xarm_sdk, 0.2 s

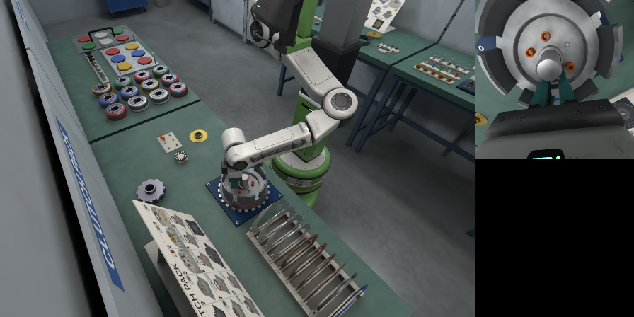R 617 200 926, 0 0 -100, 50 86 -1, 19. Base. Camera 942 669 1721, -39 -53 -75, -81 58 1
arm.set_servo_cartesian([617.3, 199.8, 926.5, -179.7, -0.1, 149.7])
arm.set_gripper_position(175)
base.move(0.0, 0.0, 0.0)

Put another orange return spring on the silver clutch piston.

arm.set_servo_cartesian([617.4, 199.9, 950.1, -179.7, 0.0, 149.7])
base.move(0.1, 0.0, 0.0)
